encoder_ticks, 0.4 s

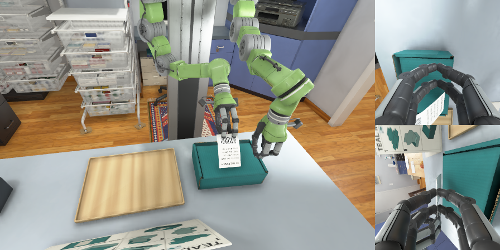R joints -36 -9 36 85 -10 -79 -120, 593 25 1054, 82 -1 -58, -58 1 -82, 0, tips 19 -6 145, 18 5 145, -18 4 145, -18 -7 145. L joints -7 36 36 27 42 -122 -133, 654 131 1019, 0 0 -100, 100 -2 0, 0, tips 18 4 146, 18 -7 146, -18 -5 146, -18 5 146. Torso joints 831. Base. Camera 1031 -207 1500, -74 15 -65, 15 99 5
1633,1949,2454,3014,1931,1146,685,0,19,-6,145,18,5,145,-18,4,145,-18,-7,145,1972,2455,2456,2350,2524,664,538,0,18,4,146,18,-7,146,-18,-5,146,-18,5,146,831,0,0,2048

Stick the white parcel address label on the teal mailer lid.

1639,1953,2423,2988,1902,1204,691,0,19,4,139,18,-9,139,-18,-9,139,-18,12,135,1971,2456,2455,2349,2523,665,539,0,19,-8,141,18,11,138,-18,12,138,-18,-12,138,831,0,0,2048
